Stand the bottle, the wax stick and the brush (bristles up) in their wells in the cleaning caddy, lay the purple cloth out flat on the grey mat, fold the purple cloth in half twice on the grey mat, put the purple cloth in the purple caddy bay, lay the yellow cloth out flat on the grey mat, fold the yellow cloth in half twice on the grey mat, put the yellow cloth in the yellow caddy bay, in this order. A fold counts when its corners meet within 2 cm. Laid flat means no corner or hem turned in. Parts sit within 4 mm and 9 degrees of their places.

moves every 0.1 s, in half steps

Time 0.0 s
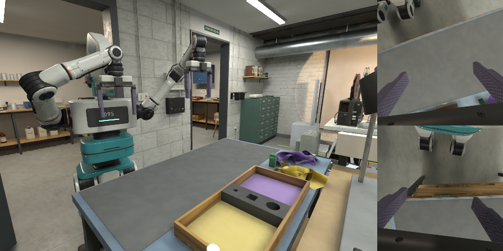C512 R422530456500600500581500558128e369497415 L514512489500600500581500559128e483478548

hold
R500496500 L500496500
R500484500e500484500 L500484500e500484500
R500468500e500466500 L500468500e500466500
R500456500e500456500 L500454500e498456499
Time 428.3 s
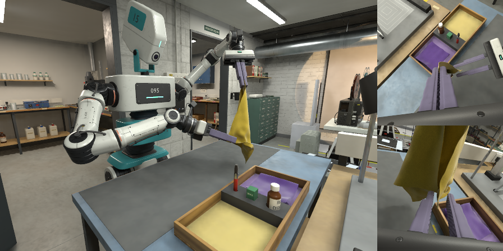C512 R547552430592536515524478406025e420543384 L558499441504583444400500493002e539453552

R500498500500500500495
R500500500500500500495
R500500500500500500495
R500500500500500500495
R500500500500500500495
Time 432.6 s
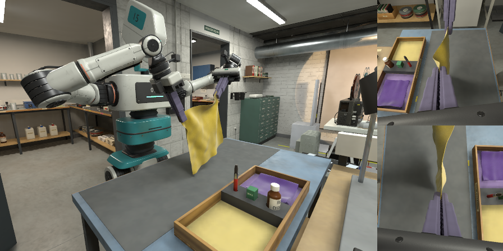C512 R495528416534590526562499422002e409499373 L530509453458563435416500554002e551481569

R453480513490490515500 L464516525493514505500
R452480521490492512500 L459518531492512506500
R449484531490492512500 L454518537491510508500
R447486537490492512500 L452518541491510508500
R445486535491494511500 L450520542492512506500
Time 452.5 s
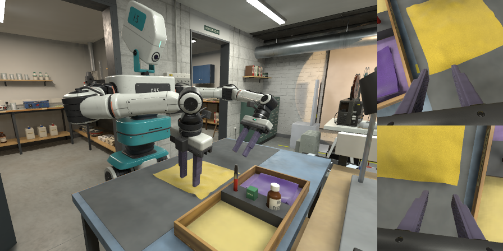C512 R501573387498597522570517431046e428512377 L555571440448581474450495586046e561507526

R494502511497498497500 L491502508493532484500
R494502511494500498500 L489500507490532484500
R496502512494500498500 L491500508490532484500
R496500512496500499500 L492502509491530482500
R494500511496500499500 L491502508491532482500
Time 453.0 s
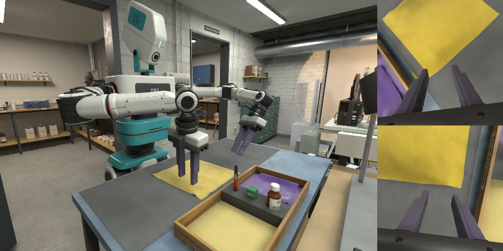C512 R500574390500598518571513430046e425512376 L553571443454587481478509597046e561506526

R494502511496500499500 L491502508491532482500e500486503
R494502511496500499500 L491502508491532482500
R496502512496498499500 L491502508490532484500
R496502512496500499500 L490502510491530485500
R495500509496500499500 L489502507493530484500
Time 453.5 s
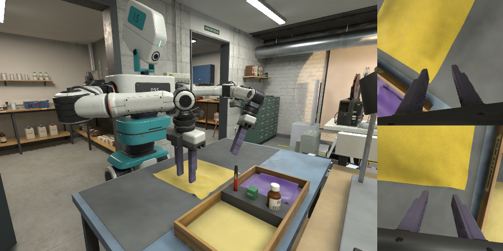C512 R498574393501599513571508430046e423511376 L550572445464592486511519597046e562504528

R495500509497500497500 L489502507491532482500
R496502512497500497500 L491500505491532482500
R496502512496500499500 L491500505490532484500
R494502511496498499500 L491500505491532485500
R494502511494500498500 L492502506493530484500e500488510
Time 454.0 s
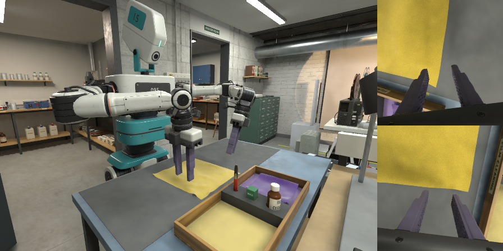C512 R497574396503599510571505430046e421511375 L548572447474596487541523588046e562502530

R496502512494500498500 L492502506491530482500
R496502512 L489502507491532485500
R495502509497500500500 L488502506493534487500
R495506509497500500500 L488506506496534489500
R494506511 L486508504496534492500
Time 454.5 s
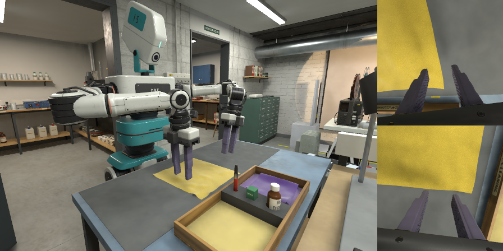C512 R496575399504600505572501430046e421512375 L545573448485598486571520567046e562501532

R494506511499500502500 L485510503498536493500
R494508511 L487512503499536494500
R495510509 L486512504501536496500
R495510509499500502500 L485510503502538494500e499494486
R494508511 L485510503501538493500
